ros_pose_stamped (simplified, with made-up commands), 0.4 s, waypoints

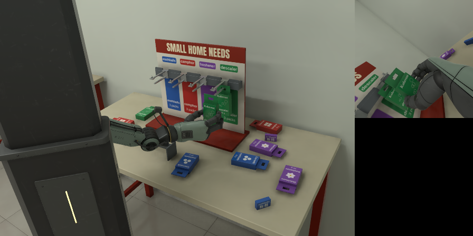R 221 -481 929, 70 -71 -1, -71 -70 -1, 52, tips 20 19 149, 31 90 150, 8 90 150, -13 52 67. Base. Camera -857 -204 1522, 87 -12 -47, -18 -98 -9
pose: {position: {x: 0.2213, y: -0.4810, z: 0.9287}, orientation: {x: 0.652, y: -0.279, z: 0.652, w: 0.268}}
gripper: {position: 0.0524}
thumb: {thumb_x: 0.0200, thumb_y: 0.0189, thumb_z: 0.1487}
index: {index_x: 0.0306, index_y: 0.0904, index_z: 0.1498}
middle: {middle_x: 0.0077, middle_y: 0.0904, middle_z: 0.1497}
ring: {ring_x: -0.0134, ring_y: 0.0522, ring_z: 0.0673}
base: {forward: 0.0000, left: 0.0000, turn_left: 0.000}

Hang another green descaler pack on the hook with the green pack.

pose: {position: {x: 0.2259, y: -0.4850, z: 0.9289}, orientation: {x: 0.653, y: -0.278, z: 0.652, w: 0.267}}
gripper: {position: 0.0377}
thumb: {thumb_x: 0.0215, thumb_y: 0.0349, thumb_z: 0.1467}
index: {index_x: 0.0301, index_y: 0.0832, index_z: 0.1488}
middle: {middle_x: 0.0081, middle_y: 0.0823, middle_z: 0.1478}
ring: {ring_x: -0.0134, ring_y: 0.0523, ring_z: 0.0673}
